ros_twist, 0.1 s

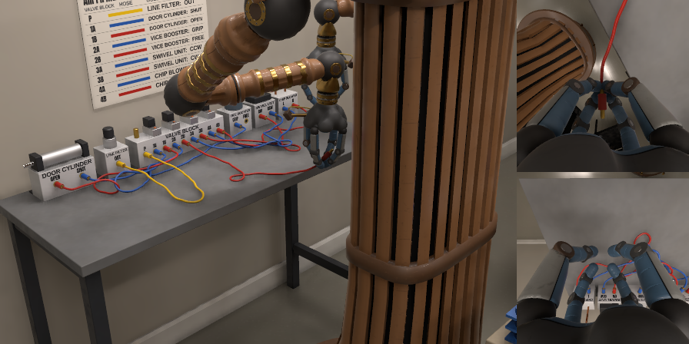R 532 -382 138, 5 0 -100, 70 71 3, 33, tips 0 -26 179, 27 0 179, 0 27 179, -27 0 179. L 340 -162 41, 4 8 -100, 98 21 6, 0, tips 0 8 176, 10 -4 177, -2 -10 175, -10 0 174. Base. Camera -836 1109 766, 69 -60 -40, -67 -74 -4

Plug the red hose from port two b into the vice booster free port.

right_twist: {linear: {x: 0.000, y: 0.000, z: 0.000}, angular: {x: 0.00, y: 0.00, z: 0.00}}
right_gripper: {position: 0.033}
right_thumb: {thumb_x: 0.000, thumb_y: 0.000, thumb_z: 0.000}
right_index: {index_x: 0.000, index_y: 0.000, index_z: 0.000}
right_middle: {middle_x: 0.000, middle_y: 0.000, middle_z: 0.000}
right_ring: {ring_x: 0.000, ring_y: 0.000, ring_z: 0.000}
left_twist: {linear: {x: 0.034, y: -0.079, z: 0.006}, angular: {x: 0.07, y: -0.01, z: 0.40}}
left_gripper: {position: 0.000}
left_thumb: {thumb_x: 0.000, thumb_y: 0.000, thumb_z: 0.000}
left_index: {index_x: 0.000, index_y: 0.000, index_z: 0.000}
left_middle: {middle_x: 0.000, middle_y: 0.000, middle_z: 0.000}
left_ring: {ring_x: 0.000, ring_y: 0.000, ring_z: 0.000}
cmd_vel: {linear: {x: 0.000, y: 0.000}, angular: {z: 0.00}}
